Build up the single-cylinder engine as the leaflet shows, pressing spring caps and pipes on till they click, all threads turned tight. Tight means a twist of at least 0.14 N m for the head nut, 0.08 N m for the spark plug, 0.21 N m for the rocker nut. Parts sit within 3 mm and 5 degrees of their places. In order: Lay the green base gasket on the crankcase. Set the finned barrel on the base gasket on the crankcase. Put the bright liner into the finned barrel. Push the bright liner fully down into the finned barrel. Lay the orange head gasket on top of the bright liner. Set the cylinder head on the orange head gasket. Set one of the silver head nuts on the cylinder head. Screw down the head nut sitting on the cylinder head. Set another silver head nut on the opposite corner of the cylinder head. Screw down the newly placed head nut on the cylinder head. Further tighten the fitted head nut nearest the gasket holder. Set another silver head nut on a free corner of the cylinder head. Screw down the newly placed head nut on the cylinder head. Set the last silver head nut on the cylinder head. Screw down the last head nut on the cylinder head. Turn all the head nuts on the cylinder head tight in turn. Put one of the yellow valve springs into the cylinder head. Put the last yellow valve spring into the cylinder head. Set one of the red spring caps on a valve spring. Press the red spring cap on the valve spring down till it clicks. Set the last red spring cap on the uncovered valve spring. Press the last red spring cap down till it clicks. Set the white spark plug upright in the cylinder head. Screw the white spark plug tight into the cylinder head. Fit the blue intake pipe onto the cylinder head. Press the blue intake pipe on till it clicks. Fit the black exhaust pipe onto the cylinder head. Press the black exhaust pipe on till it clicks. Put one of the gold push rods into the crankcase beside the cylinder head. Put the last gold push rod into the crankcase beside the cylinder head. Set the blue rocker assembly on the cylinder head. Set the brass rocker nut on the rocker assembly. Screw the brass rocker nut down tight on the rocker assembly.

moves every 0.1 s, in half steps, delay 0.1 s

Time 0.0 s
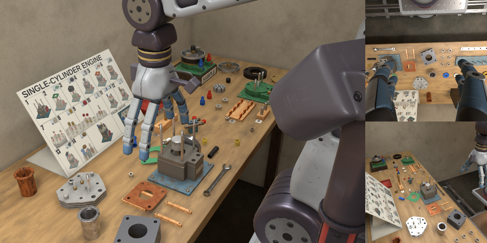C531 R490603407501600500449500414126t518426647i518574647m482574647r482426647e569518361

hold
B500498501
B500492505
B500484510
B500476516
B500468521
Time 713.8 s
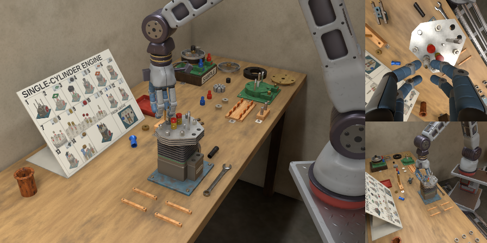C531 R489637488501600500562500421017t519484646i518517646m482516646r482483646e564527459

R507500490500426500500
R502500497500470500500
R500500500
hold
hold
hold
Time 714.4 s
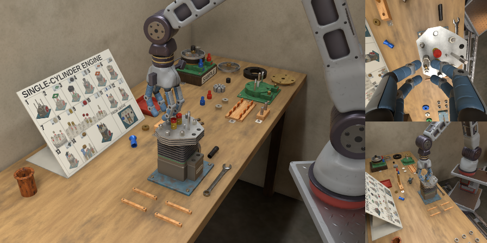C531 R489637487500600500578500437017t519484646i518517646m482516646r482483646e565526459

R499500502500508500500t500503500i500497500m500497500r500503500
R498500503500520500500t500504500i500495500m500496500r500505500
R495500507500550500500t500504500m500496500
R493500510500582500500t500505498i500493497m500493497r500507497
R493500514500606500500t500516492i500475487m500476487r500524487
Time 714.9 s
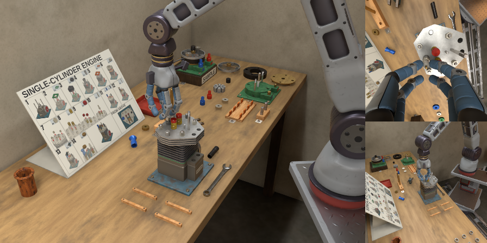C531 R488637488501600500552500415010t519488646i518513647m482512646r482488646e564527459

R493500517500618500500t500525486i500464477m500465478r500535478
R497500518500622500500t500526485i500462475m500468479r500532479
R499498519500624500500t500525484i500462473m500469478r500531478
R505498518500624500500t499524485i500463475m500470480r500530480
R507498517502624501500t499523486i500464476m500472481r500528481
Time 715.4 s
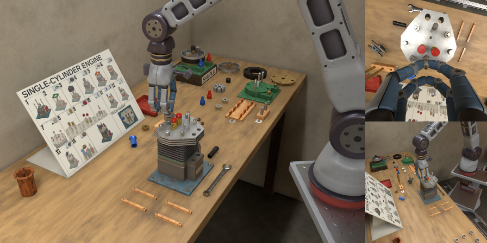C531 R489637493501600500440500420004t519491645i518511645m482505642r482495642e563527461

R510498514502624501500t499522487i500465477m500472482r500528482
R514498512502624501500
R516498509499624502500
R517498504499624502500
R516498501500624500500
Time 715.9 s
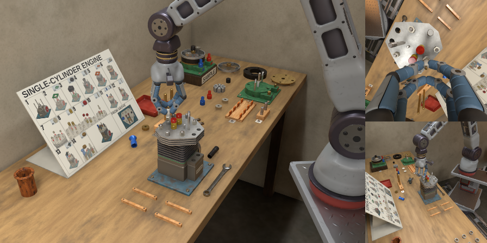C531 R493638494500600500402501518004t518490645i518511645m482505642r482495643e566526462

R517498497500624500500t500522487i500466478m500473482r500527482
R515498493500624500500
R514498490500624500500
R511498488500624500500
R507498486500624500500
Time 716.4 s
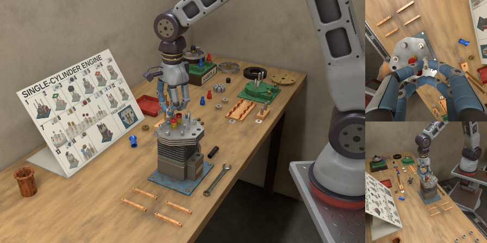C531 R496638492501600500462500593005t518490645i518510645m482505642r482495643e569525460

R504498483500624500500
R500498483500624500500t500524486i500466477m500472481r500528481
R497498483500624500500
R493498485500624500500
R489498488500626500500
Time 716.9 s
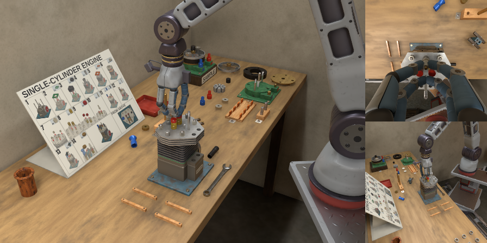C531 R495638488501600500566500575004t519490645i518510645m482505642r482495643e569524458

R486498488500626500500
R484498491500624500500
R483498496500616500500
R488498499500574500500
R496498499500530500500
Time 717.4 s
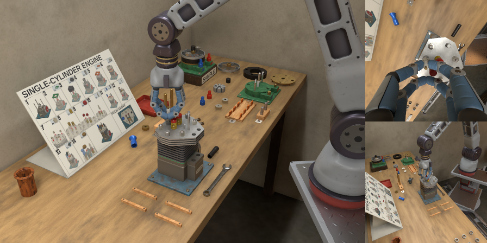C531 R491638486501600500599499485004t519490645i518510645m482505642r482495643e567525458

hold
hold
R501498498502492501500t500518491i500473485m500478487r500522487
R504498498502480501500t500506497i500490496m500492496r500508496
R508498498500448500500t500499500i500500501m500500501r500500501
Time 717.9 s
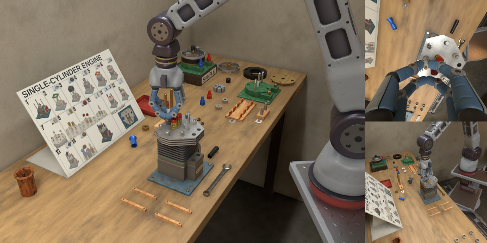C531 R492638486500600500599500490005t519489645i518511645m482505643r482495643e567525458

R512498501500418500500i500501500m500501500r500499500
R515500503500394500500
R517500507500382500500t500500499i500500499m500500499r500500499
R515500510500376500500t500499499i500501499m500501499r500499499
R513500514500376500500
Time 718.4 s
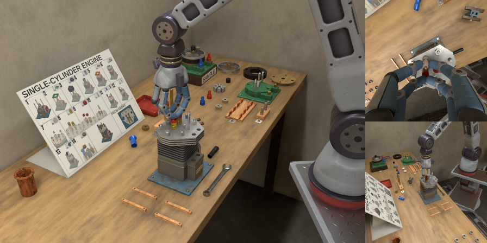C531 R495637487500600500568500573010t519487645i518513646m482507643r482493643e569524458

R509500516501376498500
R505500518501376498500
R501500520500376500500
R496500519500376500500
R493500517500376500500
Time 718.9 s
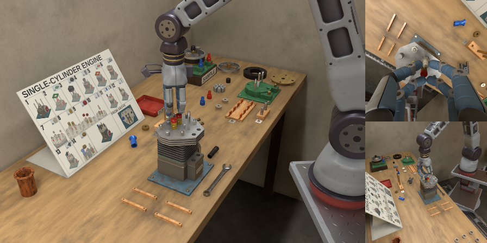C531 R496637492501600500465500594012t519486644i518514645m482508643r482492643e569525460

R490500515500376500500
R486500513500376500500
R482500509500376500500
R481502504500376500500
R480500501500376500500
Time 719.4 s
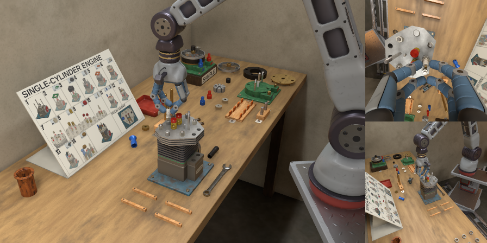C531 R492637495501600500400501499012t519486644i518514645m482508643r482492643e566526462

R482500497500376500500
R483500493500376500500t500500501
R486500488500376500500
R487500486500376500500m500502501r500498501
R491500484500376500500i500501501m500504502r500496502
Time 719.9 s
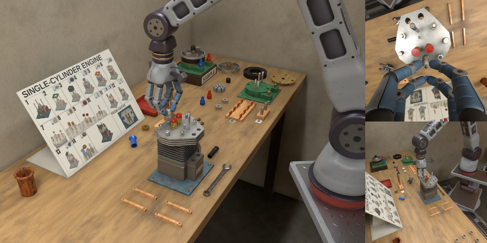C531 R488637493501600500447500415012t519486645i518514645m482508643r482492643e563527462

R495500482502376501500
R499500480502376501500
R504500481500376500500t500498500i500501500m500503501r500497501
R507500483500376500500t500498501i500501500m500504502r500496502
R509500487500384500500t500498501i500502500m500504502r500496502
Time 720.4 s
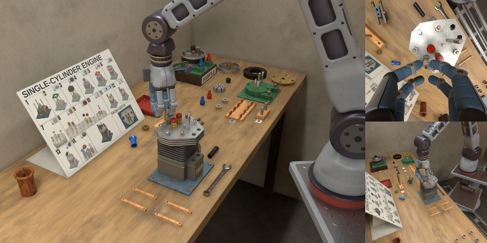C531 R488637488500600500553500415014t519485645i518515646m482513645r482487645e564527459

R506500492500426500500t500498501m500504501r500496501
R502500497500470500500m500502501
hold
hold
hold
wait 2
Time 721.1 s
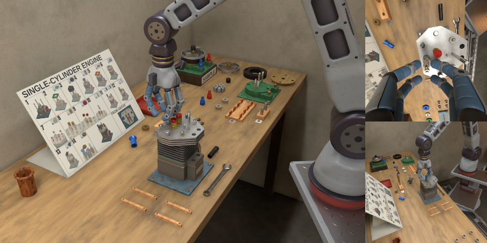C531 R489637487500600500578500437018t519483646i518517646m482517647r482483646e565526459

R502500501
hold
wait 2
R499500502500508500500t500503500i500497500m500496500r500502500
R496500502500520500500t500505500i500496500m500495500r500504500
R494500505500550500500
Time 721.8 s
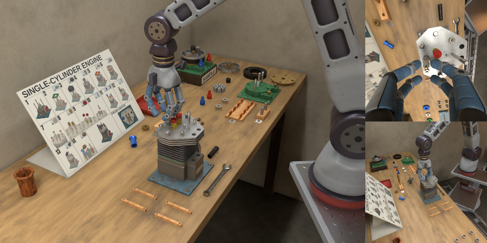C531 R489637487500600500574500432014t519485646i518515646m482514647r482484646e565526459

R493500510500580500500i500496500r500504500
R493500514500604500500t500508496i500487495m500486494r500512495
R493500517500618500500t500517491i500474486m500474485r500524487
R497500518500624500500t500521488i500468481m500469481r500529483
R502498518500624500500t500518490i500471483m500478486r500522487
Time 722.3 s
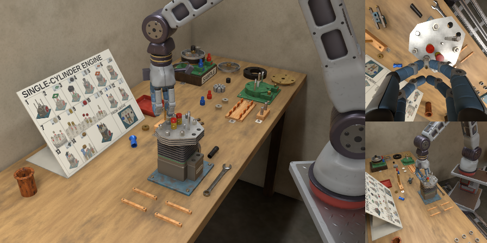C531 R488638490501600500502500400006t519490645i518512646m482504643r482493643e563527461

R505498518500624500500t499520489i500469482m500475485r500524486
R507498517500624500500t499521488i500468481m500475484r500525485
R513498514500624500500t500522488m500474483r500526484
R514498512500624500500m500474484r500526485
R516498509500624500500r500525485
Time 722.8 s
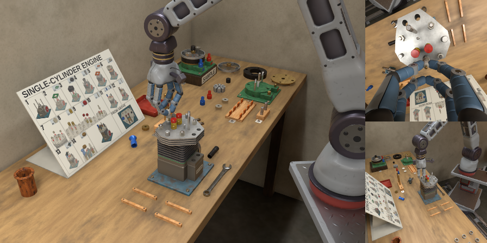C531 R490638494501600500411501454005t519490645i518511645m482504643r482494643e565527462

R517498504502624501500
R517498500502624501500t499521489i500470483m500476485r500524486
R517498497499624502500t499520490i500471484m500477486r500523487
R515498493499624502500
R512498489500624500500t500519490i500473485m500478487r500521488
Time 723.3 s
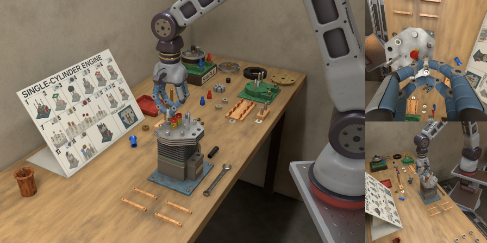C531 R495638493501600500426501567005t518489646i518511645m482504643r482494643e568525461

R510498485500624500500t500518491i500475486m500480488r500520489
R506498485500626500500t500517492i500477488m500482490r500518491
R501498484500626500500t500516492i500478488m500483490r500517491
R500498483500624500500t500516493i500479489m500484491r500516492
R494498484502624501500t500515493i500480490m500485492r500515492
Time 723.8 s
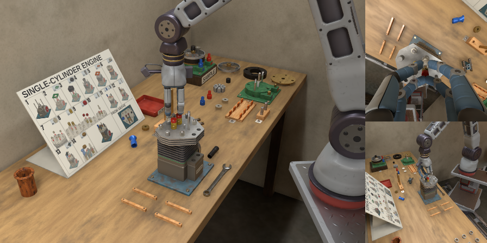C531 R496638489501600500528500596006t518489646i518511646m482504643r482493643e570524459

R491498484500624500500i500481491r500515493
R486498488500624500500t500514494i500482492m500486493r500513494
R485498490500624500500t500513494i500483492m500487493
R485498494500624500500t500512494i499484492m500488494r500512494
R484498499500616500500t501511495i499485493m500490495r500510495
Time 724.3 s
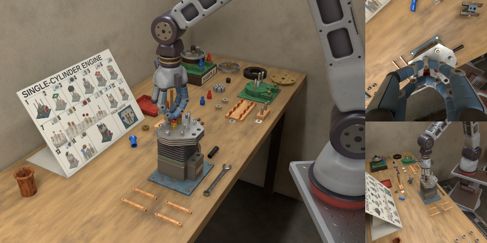C531 R493638486501600500598499518006t518489646i518511646m482504644r482493644e568525458

R488498499500576500500t501510496i499487494m500491496r500508496
Rt501509496i499487494m500492496r500508497
R500498500502506501500t500509496i499487494r500508497
Ri499488494m500493496r500507497
Rt500508496i499489495m500494497
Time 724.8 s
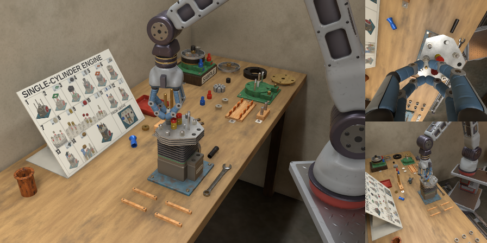C531 R491637486500600500599500484007t519489646i518512646m482504644r482492644e567525458

Rt500507497i499489495r500506497
Rt500508496i499488495
Rt500509496i499487494m500492496r500508496
Rt500510496i499486494m500491496r500509496
Rt500511495i499484493m500490495r500510495
Ri499484493m500489495
Ri499484493r500511496
Ri499485493r500510496
R501498498500498500500t500506498i499492497m500495498r500505498
R501498498500492500500t500501500i500499500m500500499r500500499
R504498501500478500500t500499500i500501500m500501500r500499500
R507498500501456498500
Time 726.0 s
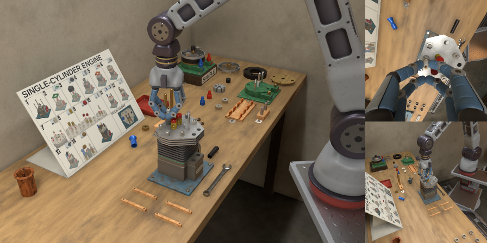C531 R492637486500600500600500491009t518488647i518513647m482505644r482492644e567525458

R512500501501428498500t500499500i500501500m500501500r500499500
R515500503500400500500i500501500m500501500
R516500509500384500500t500497500i500503500m500503500r500498500
R515500510500378500500t500497499
R513500514500376500500
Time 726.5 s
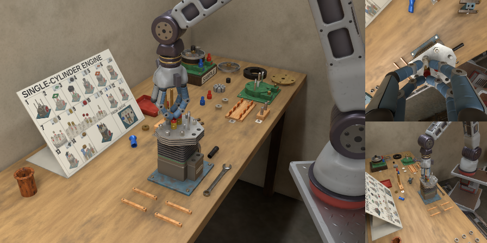C531 R495637487500600500571500571014t518485646i518515647m482508644r482490644e569524458

R510500517500376500500t500499500m500506501r500497501
R505500518501376498500m500507502r500496502
R500500517501376498500t500499501r500495502
R497500518500376500500m500504501
R493500517500376500500i500501500m500503501r500497501
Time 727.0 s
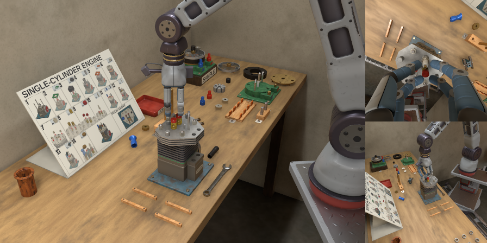C531 R496637491501600500478500598017t518483646i518516647m482515646r482486646e570524460

R490500515500376500500
R486500513500376500500
R483500510500376500500
R481500506501376498500
R480500501501376498500
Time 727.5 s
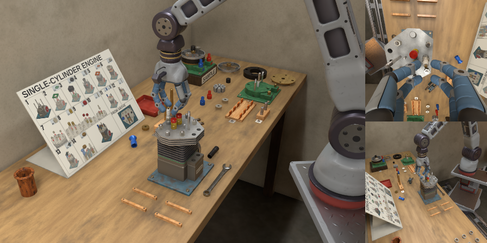C531 R493637495501600500401501513018t518483647i518517647m482517647r482484647e566526462

R482500497500376500500
R486500495500402500500
R492500497500450500500
R498500499500486500500
hold
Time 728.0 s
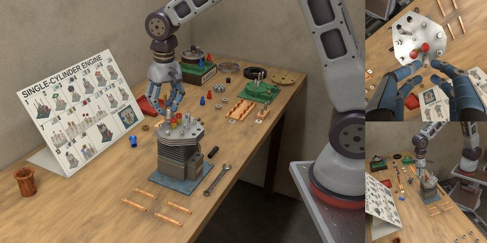C531 R490637494501600500414501448018t518483647i518517647m482517647r482484647e564527462

hold
R500502500500502500500t500504500i500497500m500496500r500503500
R502502501500508500500t500505500i500495500m500495500r500505500
R503500502500520500500t500505500m500495500
R506498502500536500500t500501499i500498499m500498499r500502499
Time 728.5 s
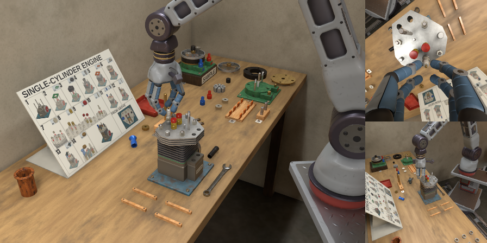C531 R490638494501600500412501452012t518487647i518514647m482514647r482486647e565527462

R511500502500570500500t500511495i500485493m500484493r500515493
R515500503500602500500t500521489i500470483m500471483r500529483
R517500500500618500500t500530482i500460472m500462473r500538473
R518498495500622500500t500531481i500458470m500464473r500536473
R517498493499622502500t500529481i500460472m500466475r500534475
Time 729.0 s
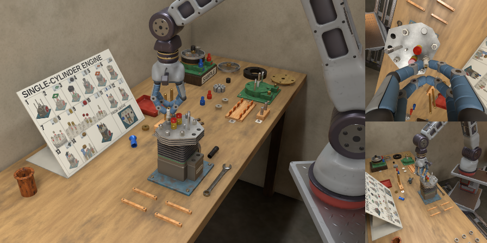C531 R493638495501600500404501527005t518490645i518511645m482505643r482495643e567526461

R514498490499622502500t501528483i500461474m500467477r500532478
R510498485500622500500t501526484i500463476m500469479r500531479
R506498485500622500500t501526485i500464477m500470480r500530480
R503498482500622500500t500525485r500529480
R500498483500624500500i500465478m500471481r500529481
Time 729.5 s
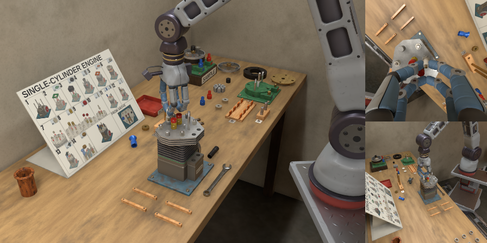C531 R497638491501600500491500600005t518490645i518511645m482505643r482495643e570524459

R494498484500624500500t500525486i500466479r500528482
R493498485502614501500t501524486m500472482
R494498491502574501500
R497498498500530500500t502524487i500467480m500473482r500527483
hold
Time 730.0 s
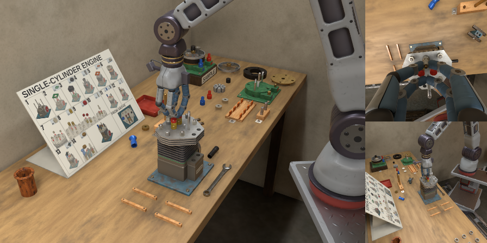C531 R495638487501600500563499578005t517490645i518511645m482505643r482495643e569524458

hold
R498498499500530500500t502523487i499468481m500474483r500526484
R493498495500560500500i499469482m500474484r500525484
R492498494500572500500t502522488i499470483m500475485r500525485
R489498498502574501500i499471483r500524485
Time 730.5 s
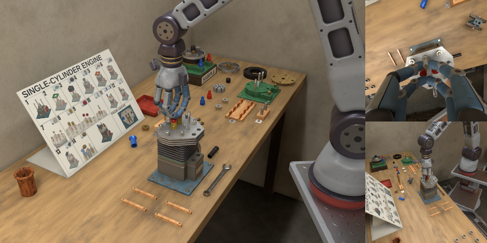C531 R495638486501600500581499559005t516490646i518510645m482505643r482495643e569524458

R488498499502574501500i499471483m500476485
R487498501502574501500t503521488i498472484r500524486
R485498504500574500500t503521489i498472485m500476486
R487498505500568500500t503520489i498473485m500477486r500523487
R491498506502544501500i498474486m500478487r500522487
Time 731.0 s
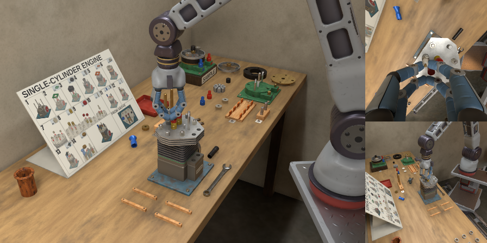C531 R492638485501600499600499492002t516491645i518510645m482505643r482495643e567525458

R496498509502518501500t503517491i497476487m500479488r500521488
Rt503516492i497478489m500481490r500519490
Rt503514493i497480490m500482491r500517491
Ri497481490m500483491r500516491
Rt503513493i496482491m500485492r500515492
Rt502509496i497487494m500489495r500511495
Rt501503498i499495498m500496498r500504498
Rt500499500i500499500m500500501r500499500
R500500510i500501500m500501500
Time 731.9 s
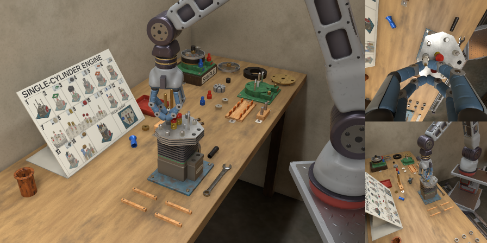C531 R491637485501600499599499484006t516490646i518511646m482506644r482494644e567525458

hold
Rt500501499i500499499m500501499r500500499
Rt501499499i500501499m500502499r500498499
Rt501497499i500503499m500504500r500496500
Rt501497499m500503500
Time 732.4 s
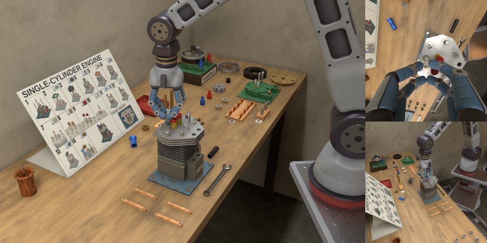C531 R491637486501600500599499484011t516487645i518514645m482509644r482491643e567525458

hold
Rt501498501i500501501m500504501r500496501
Ri500501501m500505502r500495502
Rt501498501i500501501m500506502r500495502
R501500498500492500500t501499501i500501501r500496502
R503500499500480500500
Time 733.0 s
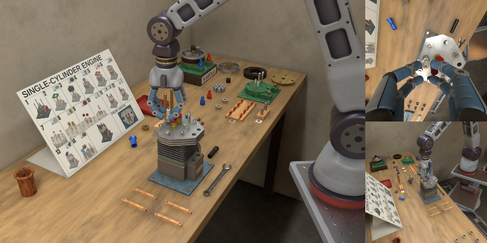C531 R491637486501600500599499485017t518483646i518516646m482515646r482485646e567525458

R509500501500448500500r500498501
R513500502500418500500
R515498503500404500500
R513498506500408500500
R509500504500442500500
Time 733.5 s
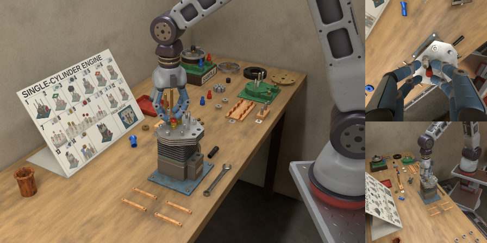C531 R494637487501600500586500550018t518483647i518517647m482517646r482483647e569524458

R503500499500476500500
R500500500
hold
hold
hold
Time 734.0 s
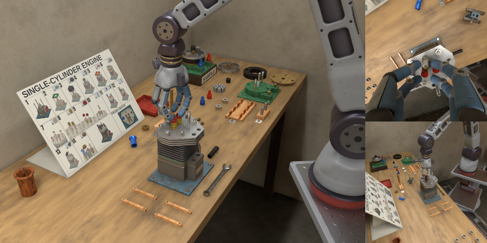C531 R495637487501600500581500559018t518483647i518517647m482517646r482483647e569524458

hold
hold
R498502499
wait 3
R499500502t500502500i500498500m500499501r500502500
R497500501t500505500i500495500m500496501r500505500
R497500501t500505500i500495500m500496500
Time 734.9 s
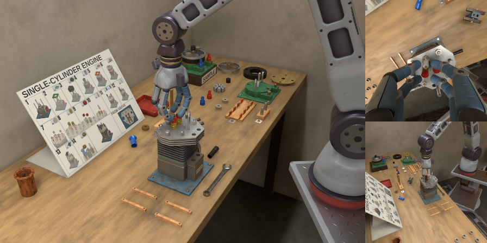C531 R494638487501600500581500559017t518484647i518516647m482517647r482483647e569525458

Rt500505500i500495500m500494500r500505500
Rt500504498i500493497m500493497r500506497
R500500500500502500500t500517491i500475486m500475487r500524487
R498500499500506500500t500526484i500463475m500465476r500535476
R498500499500514500500i500464476r500531480
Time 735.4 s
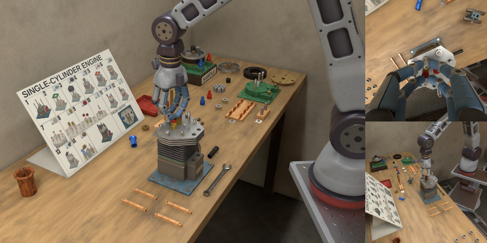C531 R494638487501600500581500558005t518490645i518511646m482505643r482494643e568525458

R497498498500528500500t500527483i500461473m500467476r500533477
R495498497500540500500t500532478i500455464m500462468r500538469
R495498494500550500500t500535473i500451457m500458461r500542462
R495498494500554500500t501536472i500450454m500456458r500543459
R493496493500554500500i500451455m500456459r500543460
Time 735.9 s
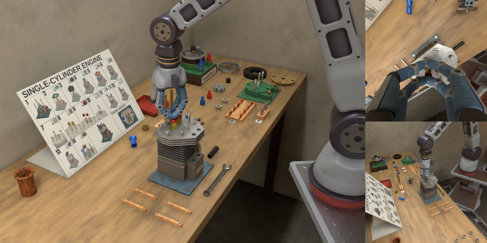C531 R493638487501600500597499525000t519494643i518509645m482504642r482496642e567525459

R494496491500550500500t500533474i500452455
R495496489500532500500t498527479i500454458m500457461r500543462
R498496489500514500500t498526481i500455460m500458463r500542464
Rt498491506i500504502m500505504r500495504
Rt498500501i500486494m500490496r500510497
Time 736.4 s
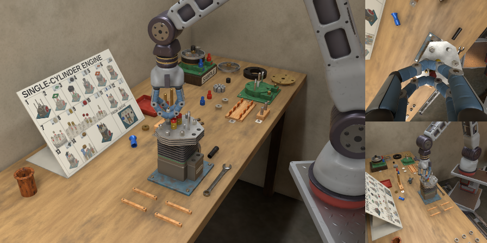C531 R492638488501600500600499501000t520499641i518507644m482504643r482496642e567525459

Rt498514492i500467479m500471482r500528482
Rt498523483i500458467m500461469r500538469
Rt498520486i500462471m500465474r500534474
R496500488t499512492i500472481m500475483r500525483
Rt499497500i500493495m500495496r500505497
Rt499487504i500509501m500511502r500489503
Rt499485505i500511502m500512503r500488503
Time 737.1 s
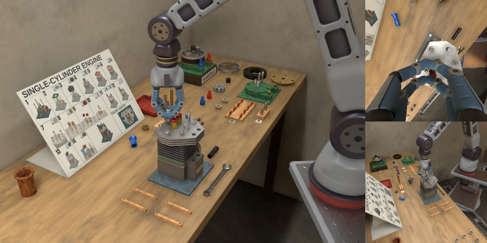C531 R492638488501600501600499501000t520496642i518508645m482506644r482494644e567525459

Rt498485505i500511502m500511503r500489503
Rt499493502i500507501
Rt499499500i500502500
Rt500502499i500499499
hold
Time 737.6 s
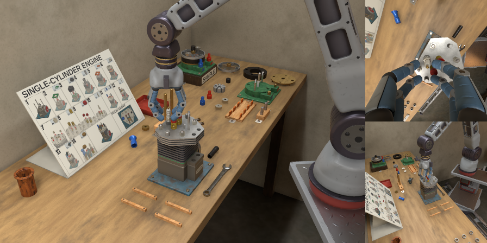C531 R491638486501600500600499502023t518481647i518520647m482517647r482483647e567525458

Ri500498500
hold
R500500500500498500500
R503500499500488500500m500501500
R507500500500474500500
R509500501500452500500
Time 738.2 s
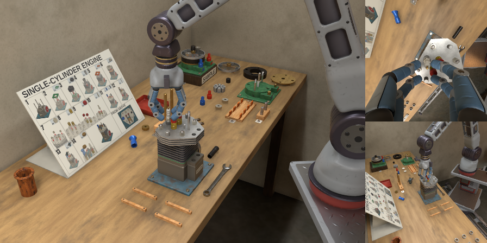C531 R492638486501600500599499511019t519482646i518518647m482517647r482483647e567525458

R511500502500436500500
R509500504500432500500
R509500504500438500500
R505500503500460500500
hold
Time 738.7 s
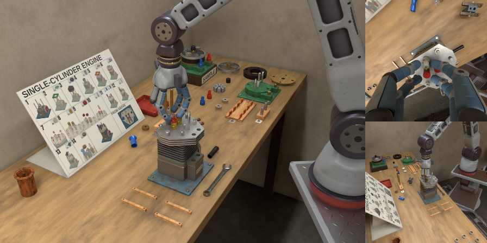C531 R494638487501600500581499558019t519482646i518518647m482518646r482483647e569525458

R500500500
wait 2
Rt500503500i500496500m500497500r500504500
Rt500505500i500494500m500495500r500505500
Rr500506500
Rt500505500i500494500m500495500r500506500
